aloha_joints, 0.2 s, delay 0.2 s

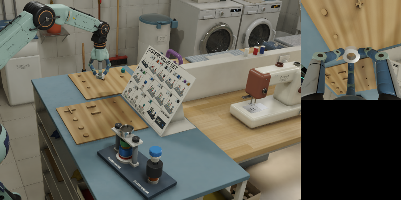R joints -25 46 63 -3 64 69, 573 269 104, 0 1 -100, 73 -68 0, 40, tips 0 -27 146, 25 15 146, -24 14 146. Torso joints 300. Base. Camera 103 -1386 902, 37 79 -48, 92 -39 6
[-0.435, 0.809, 1.108, -0.044, 1.123, 1.205, 0.28, 0.000, -0.027, 0.146, 0.025, 0.015, 0.146, -0.024, 0.014, 0.146, 0.300, 0.000, 0.000, 0.000]

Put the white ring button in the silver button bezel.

[-0.305, 0.662, 1.328, -0.032, 1.051, 1.073, 0.17, 0.000, -0.016, 0.142, 0.012, 0.006, 0.140, -0.011, 0.006, 0.141, 0.300, 0.000, 0.000, 0.000]
